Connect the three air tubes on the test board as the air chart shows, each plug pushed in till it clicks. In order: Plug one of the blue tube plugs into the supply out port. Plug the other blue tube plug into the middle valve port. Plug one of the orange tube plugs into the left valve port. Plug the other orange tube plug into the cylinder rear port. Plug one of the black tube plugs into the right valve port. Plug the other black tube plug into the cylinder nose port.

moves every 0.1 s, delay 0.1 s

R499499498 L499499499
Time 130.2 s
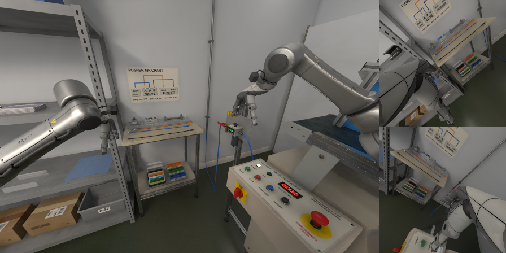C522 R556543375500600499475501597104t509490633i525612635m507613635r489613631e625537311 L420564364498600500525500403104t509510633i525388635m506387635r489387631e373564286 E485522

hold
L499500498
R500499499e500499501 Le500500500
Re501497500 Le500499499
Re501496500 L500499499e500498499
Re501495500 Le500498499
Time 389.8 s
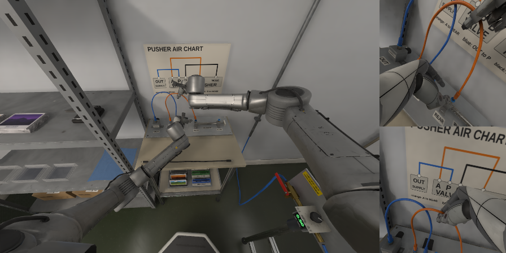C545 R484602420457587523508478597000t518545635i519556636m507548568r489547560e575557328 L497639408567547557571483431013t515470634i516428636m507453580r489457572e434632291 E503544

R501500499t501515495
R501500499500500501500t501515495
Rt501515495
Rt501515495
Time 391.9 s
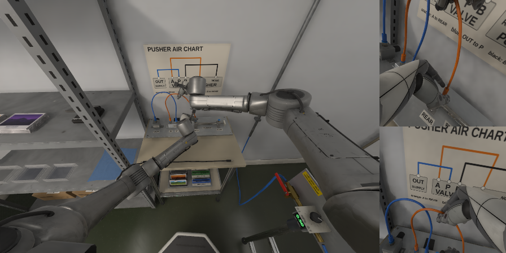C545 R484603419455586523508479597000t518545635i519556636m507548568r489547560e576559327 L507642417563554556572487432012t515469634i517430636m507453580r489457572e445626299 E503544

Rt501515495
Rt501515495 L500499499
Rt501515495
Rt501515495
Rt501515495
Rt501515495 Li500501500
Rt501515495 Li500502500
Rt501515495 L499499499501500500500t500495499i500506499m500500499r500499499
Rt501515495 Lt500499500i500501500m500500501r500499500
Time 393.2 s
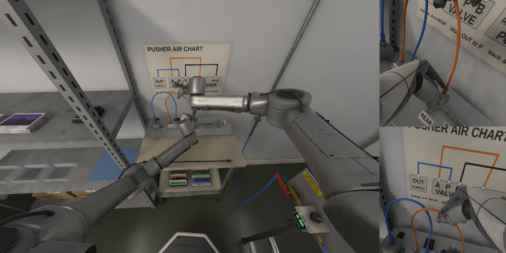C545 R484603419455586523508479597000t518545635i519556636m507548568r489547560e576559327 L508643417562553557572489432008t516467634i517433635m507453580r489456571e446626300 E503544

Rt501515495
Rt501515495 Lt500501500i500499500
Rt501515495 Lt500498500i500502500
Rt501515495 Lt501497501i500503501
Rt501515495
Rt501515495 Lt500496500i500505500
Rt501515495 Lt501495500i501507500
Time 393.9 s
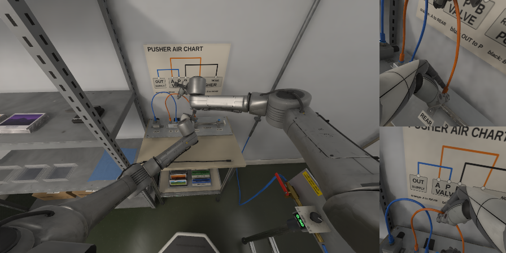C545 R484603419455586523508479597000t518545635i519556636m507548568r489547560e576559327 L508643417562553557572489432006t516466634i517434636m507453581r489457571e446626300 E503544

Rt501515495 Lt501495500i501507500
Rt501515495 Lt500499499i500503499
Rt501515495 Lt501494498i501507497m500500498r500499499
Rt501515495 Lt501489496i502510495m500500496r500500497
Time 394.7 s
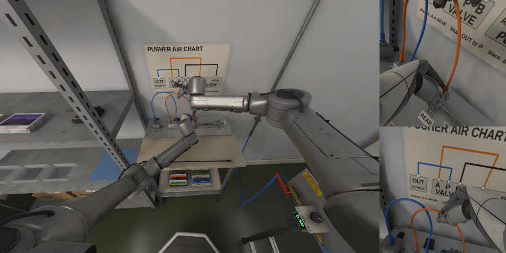C545 R484603419455586523508479597000t518545635i519556636m507548568r489547560e576559327 L508643417562553557572489432001t516463634i518439635m507453577r489457568e446626300 E503544

Rt501515495 Lt501489497m500500497r500500497
Rt501515495
Rt501515495 Lt501489496m500500497r500499497
Rt501515495
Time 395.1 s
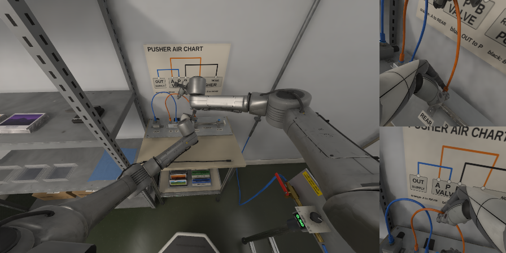C545 R484603419455586523508479597000t518545635i519556636m507548568r489547560e576559327 L508643417562553557572489432001t516463634i517438636m507453572r489456564e446626300 E503544

R501499499t501515495 L501498499500500502500t501489497m500500497r500499497
Rt501515495 L502498499500499504500
R502499499t501515495 L503498499500499507500t501489497m500499498r500499499
R503500499t501515495 L504499499500500510500
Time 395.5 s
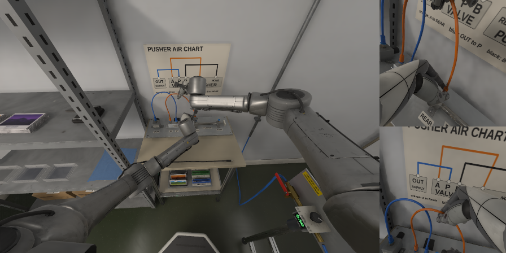C545 R484603420455586523508479597000t518545635i519556636m507548568r489547560e576559327 L508643417560556558573492432001t516463634i517439636m507453569r489455561e447626300 E503544

R503501498t501515495 L504499499500500510500t501489496m500499498r500498499
R502501498t501515495 L503499499500500507500
R501501499t501515495 L502500499500500504500e503494506
R500503499t501515495 L501501499
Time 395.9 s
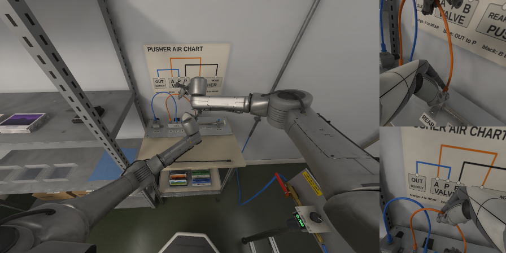C545 R485604420455586523508479597000t518545635i519556636m507548568r489547560e577559327 L509643417552563558574500432001t516462634i517438636m507451567r489453560e449624302 E503544

R499504498t501515495
R500503498t501515495e496500501 L500502499
R500501499t501515495
Rt501515495
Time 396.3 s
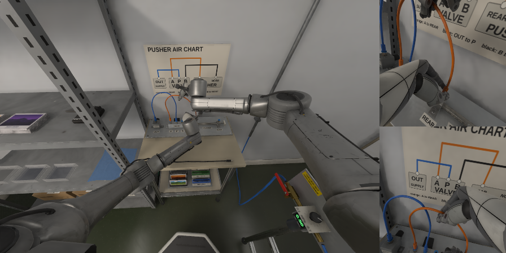C545 R485606420455586523508479597000t518545635i519556636m507548568r489547560e577561327 L510644417552563558574501432001t516462634i518439636m507451567r489453560e449624303 E503544

Rt501515495
Rt501515495
Rt501515495
Rt501515495 Lt502480494i503520492m500500502r500501501
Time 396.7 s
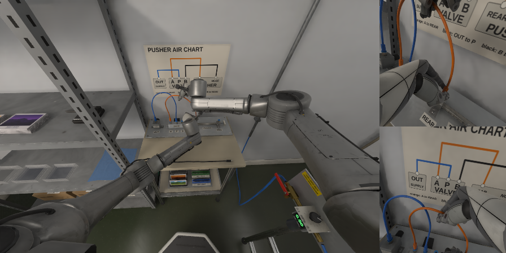C545 R485606420455586523508479597000t518545635i519556636m507548568r489547560e577560327 L510644418552563558574501432001t516462634i518438636m507451567r489453560e449623303 E503544

Rt501515495 Lt504470487i506530485
Rt501515495 L500501499t504469487i506531485m500500501
Rt501515495 L500503499t504470486i507531484m500500499
Rt501515495 L500504499t504470486r500499500
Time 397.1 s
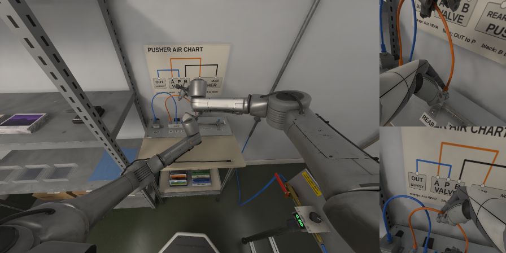C545 R485606420455586523508479597000t518545635i519556636m507548568r489547560e577560327 L510644418552563558574501432000t517461634i517439635m507451569r489454561e449623303 E503544

Rt501515495 L500505499t504470486i506531484
Rt501515495 L500504499t504470487r500499499
Rt501515495 L500505499t503470487
R500500499t501515495 L500506499t504470487
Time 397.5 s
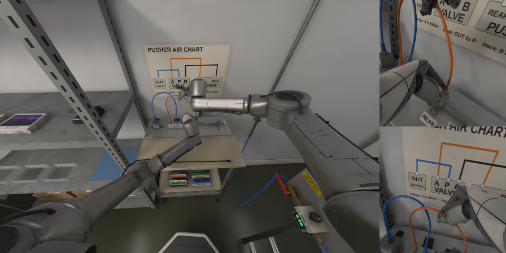C545 R485606420455586523508479597000t518545635i519556636m507548568r489547560e577560328 L510645418552563558574501432000t517461634i518439635m507451568r489453560e450624303 E503544

Rt501515495 L499507499t504470487
Rt501515495 L499508499t504470487
Rt501515495 L499508500t504470487
Rt501515495 L500509500t504470487
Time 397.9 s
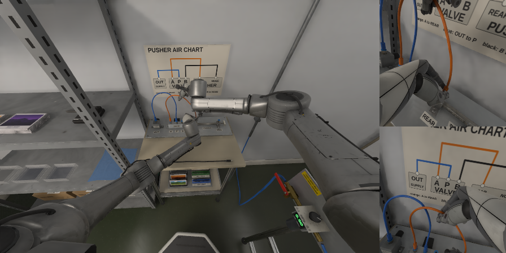C545 R485606420455586523508479597000t518545635i519556636m507548568r489547560e577561328 L510646418552563558574502432000t517461634i518439636m507451568r489453560e450624303 E503544

Rt501515495 L500510499t504470487
Rt501515495 L500509499t504470487
Rt501515495 Lt504470487
Rt501515495 Lt504471487
Rt501515495 Lt504471487
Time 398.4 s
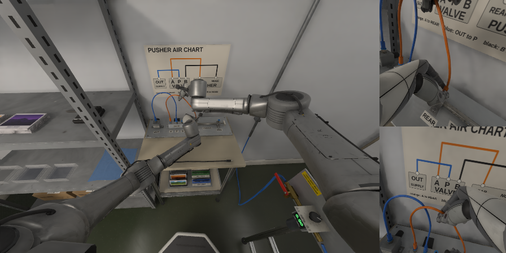C545 R485606420455586523508479597000t518545635i519556636m507548568r489547560e577561328 L510647418552563558574502432000t517461633i518439636m507451568r489453560e450624303 E503544

Rt501515495 Lt504471487
Rt501515495 Lt504471487
Rt501515495 Lt504471487
Rt501515495 Lt504471487
Rt501515495 L499504499t504471487
Rt501515495 L499502500t504471487
Rt501515495 L500501500t504471487
Rt501515495 L500500499t504470487
Rt501515495 L500498499t504470487
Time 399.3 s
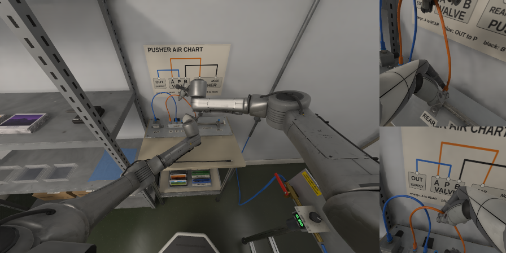C545 R485606420455586523508479597000t518545635i519556636m507548568r489547560e577560328 L510646418552563558574501432000t517461634i518439636m507451568r489453560e450624302 E503544

Rt501515495 L499497499t504471487
Rt501515495 L499496499t504470487
Rt501515495 L500495499t504470487
Rt501515495 Lt504470487
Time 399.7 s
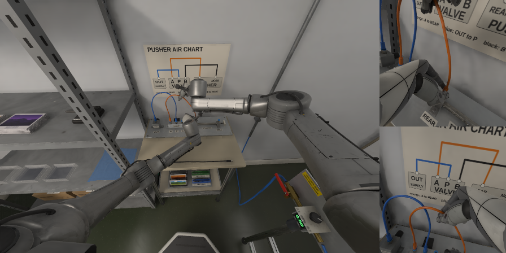C545 R485606420455586523508479597000t518545635i519556636m507548568r489547560e577560327 L509646417552563557574501432000t517461634i518439635m507451568r489453560e450624302 E503544

Rt501515495 Lt505470487
Rt501515495 Lt505470487
Rt501515495 Lt505470486
Rt501515495 Lt505470486
Rt501515495 L500498498t504470487
